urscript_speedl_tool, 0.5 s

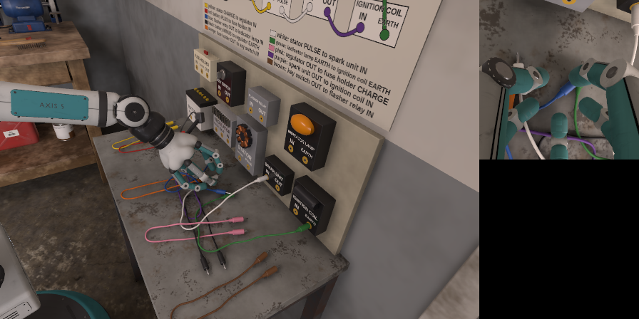R -55 501 605, 66 75 7, -14 21 -97, 42, tips 0 -29 146, 28 -9 146, 18 23 146, -17 23 146, -28 -9 146. Base. Camera 553, 3 59 80, 100 -5 0

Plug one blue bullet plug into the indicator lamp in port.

speedl(in_tool([-0.007, -0.045, -0.027, 0.43, -0.08, -0.48]), a=5)
rq_move(185)
set_thumb([0.000, 0.000, 0.000])
set_index([0.000, 0.000, 0.000])
set_middle([0.000, 0.000, 0.000])
set_ring([0.000, 0.000, 0.000])
set_little([0.000, 0.000, 0.000])
set_base([0.000, 0.000, 0.000])
